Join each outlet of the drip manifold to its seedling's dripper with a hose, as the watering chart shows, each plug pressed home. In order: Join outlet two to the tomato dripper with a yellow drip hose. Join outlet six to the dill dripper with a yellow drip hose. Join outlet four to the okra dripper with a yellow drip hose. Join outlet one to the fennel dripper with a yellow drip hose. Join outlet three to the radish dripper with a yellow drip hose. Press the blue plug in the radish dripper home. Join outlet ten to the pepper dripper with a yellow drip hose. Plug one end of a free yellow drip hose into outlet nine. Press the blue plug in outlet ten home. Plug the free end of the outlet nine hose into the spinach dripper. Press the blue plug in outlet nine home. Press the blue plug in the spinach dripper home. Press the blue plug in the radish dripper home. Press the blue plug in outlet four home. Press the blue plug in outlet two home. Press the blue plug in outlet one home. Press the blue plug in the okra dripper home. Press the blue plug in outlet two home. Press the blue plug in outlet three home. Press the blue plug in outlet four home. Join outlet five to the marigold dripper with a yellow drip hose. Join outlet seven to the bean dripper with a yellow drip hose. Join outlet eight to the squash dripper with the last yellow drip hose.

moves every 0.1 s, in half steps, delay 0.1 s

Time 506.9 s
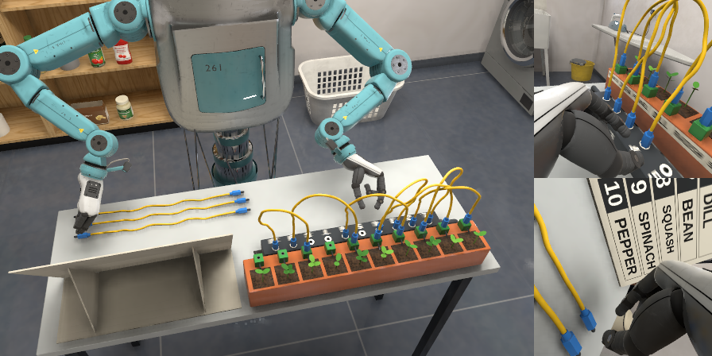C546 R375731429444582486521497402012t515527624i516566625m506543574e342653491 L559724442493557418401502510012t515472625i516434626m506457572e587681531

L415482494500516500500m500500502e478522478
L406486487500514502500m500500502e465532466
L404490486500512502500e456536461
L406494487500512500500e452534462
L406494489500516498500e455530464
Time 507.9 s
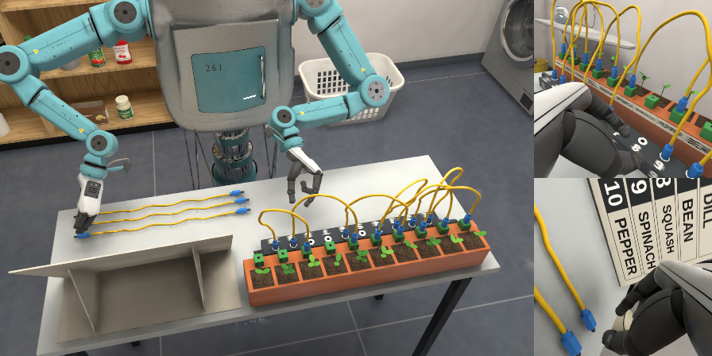C546 R375731429444582486521497402012t515527624i516566625m506543574e342653491 L515720438474565428408507539012t515472625i516434626m506457574e568692513

L463498499522518476500e477494462
L467500500522516476500e475492462
L469500500522514476500
L471498497521514474500
L473498497523514473500
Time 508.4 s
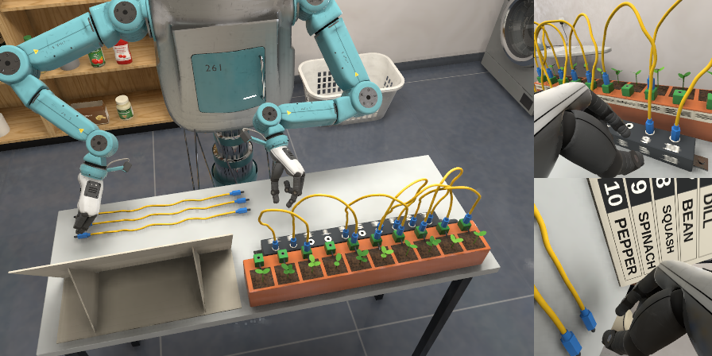C546 R375731429444582486521497402012t515527624i516566625m506543574e342653491 L505720439484584448420519556012t515472625i516434626m506457574e560691503

L475500499523514473500
L476500501521514474500
L474500501522514476500
L474500501522514476500e467482464
L474502501521516474500
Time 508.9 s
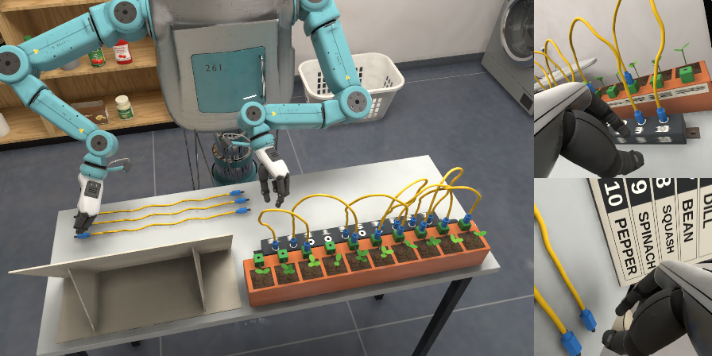C546 R375731429444582486521497402012t515527624i516566625m506543574e342653491 L498721440500595468434524571012t515472625i516434626m506457574e551687494

L472502501521516474500
L468502502522516476500
L462504505522516478500e461440442
L465506507522516476500e461422434
L471508506522514476500e457444455
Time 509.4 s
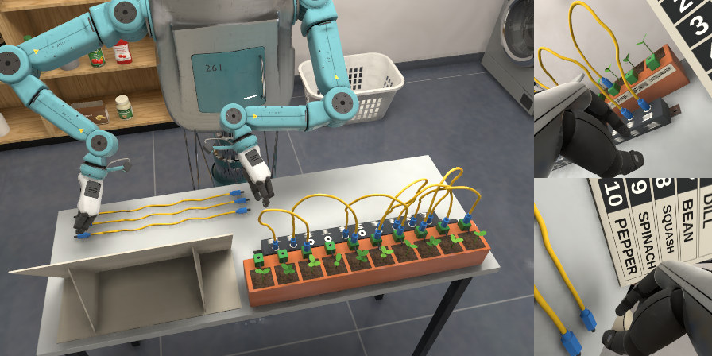C546 R375731429444582486521497402012t515527624i516566625m506543574e342653491 L491722441520597485451523584012t515472625i516434626m506457574e540676482

L469512510524516477500e452472474
L470514512522516478500e452482485
L472514511520516478500e453488490
L474516513519514480500e456494494
L476518513517512483500
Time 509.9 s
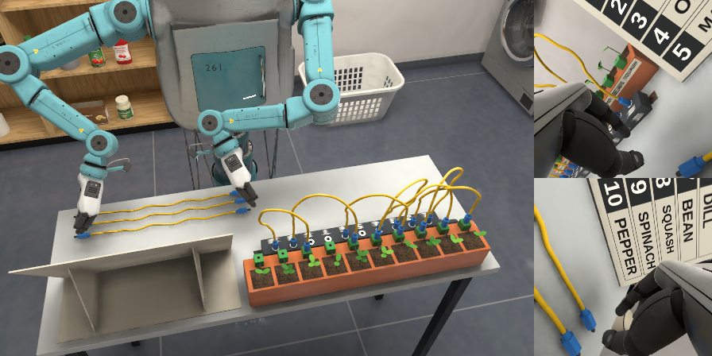C546 R375731429444582486521497402012t515527624i516566625m506543574e342653491 L484725445538592498467515593012t515472625i516434626m506457574e528671478

L478518510515512483500
L478516510514510485500
L481514510512508488500e469510508
L485512507510508490500e475514509
L487510507508508490500e479510508
